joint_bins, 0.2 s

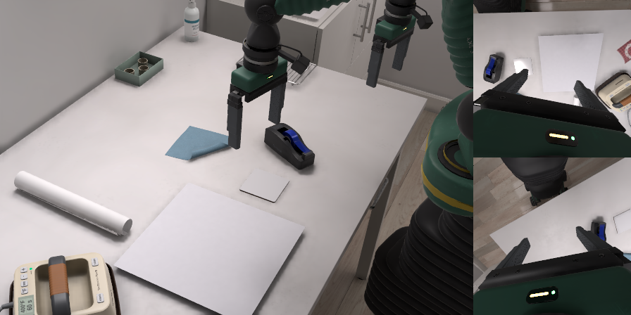R joints -27 13 5 113 -2 54 33, 381 2 222, 0 0 -100, 0 100 0, 110. L joints 38 20 -3 91 1 69 -42, 396 484 280, 0 0 -100, 0 100 0, 110. Torso joints 642. Base. Camera -227 1270 991, 51 -60 -62, -74 -68 5

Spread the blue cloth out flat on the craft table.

128 128 128 128 128 128 128 255 128 128 128 128 128 128 128 255 128 128 148 106
